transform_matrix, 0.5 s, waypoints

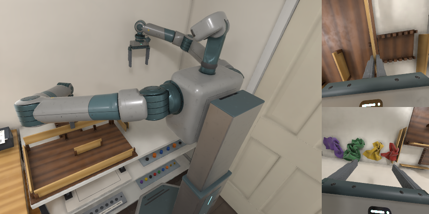R 718 -80 371, 0 0 -100, 0 100 0, 128. L 596 449 81, 0 0 -100, 100 0 0, 7. Base. Camera -352 576 855, 63 -55 -56, -59 -80 12
right matrix: -1.000 0.001 -0.002 0.718 0.001 1.000 -0.002 -0.080 0.002 -0.002 -1.000 0.371; gripper: 0.128
left matrix: -0.002 1.000 -0.003 0.596 1.000 0.002 0.002 0.449 0.002 -0.003 -1.000 0.081; gripper: 0.007
base: 0.000 0.000 0.000

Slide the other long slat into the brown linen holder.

right matrix: -1.000 0.000 -0.001 0.718 0.000 1.000 -0.002 -0.080 0.001 -0.002 -1.000 0.371
left matrix: -0.001 1.000 -0.001 0.596 1.000 0.001 0.003 0.448 0.003 -0.001 -1.000 0.072; gripper: 0.000
